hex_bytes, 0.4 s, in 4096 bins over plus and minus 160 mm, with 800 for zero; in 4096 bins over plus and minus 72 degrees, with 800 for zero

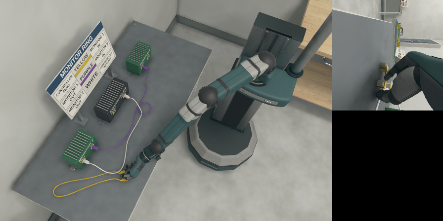R -168 1439 377, -76 65 7, -24 -18 -95, 15, tips 14 26 124, 15 69 125, 7 43 74. Base. Camera 1454, 3 89 46, 100 -3 0

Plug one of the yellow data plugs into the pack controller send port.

800800800800800800F487FA8647FF80278F802800800800800800800
